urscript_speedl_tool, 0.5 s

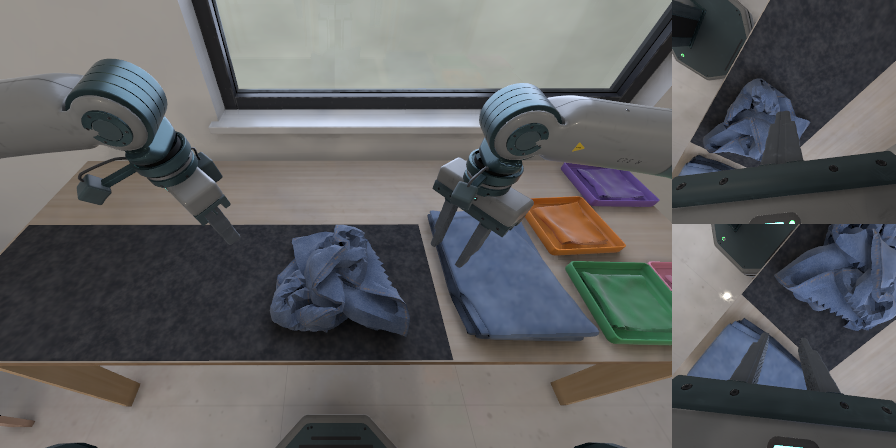R 217 432 312, 0 100 0, -59 0 81, 48. L -192 394 316, 12 98 13, -72 0 69, 0. Base. Head 0 49. Camera 652, 0 75 66, 100 0 0

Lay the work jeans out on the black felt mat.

speedl(in_tool([0.009, -0.021, 0.049, 0.00, 0.00, 0.66]), a=5) # right
rq_move(160) # right
speedl(in_tool([0.000, 0.000, 0.000, 0.00, 0.00, 0.00]), a=5) # left
rq_move(254) # left
set_base([0.000, 0.000, 0.000])
set_head([0.00, 0.00])
